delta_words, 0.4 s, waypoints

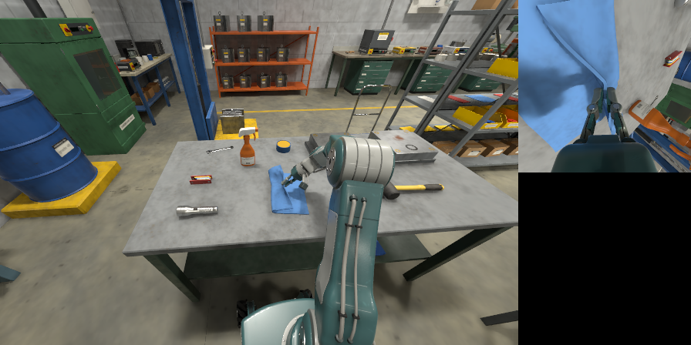R 119 570 555, -62 79 3, -78 -62 4, 4. Base. Head -8 42. Camera 630, 0 67 74, 100 0 0

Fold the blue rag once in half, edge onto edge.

R right 77 down 20 near 2 tipaway 1 tipleft 14 close 4 B500500500
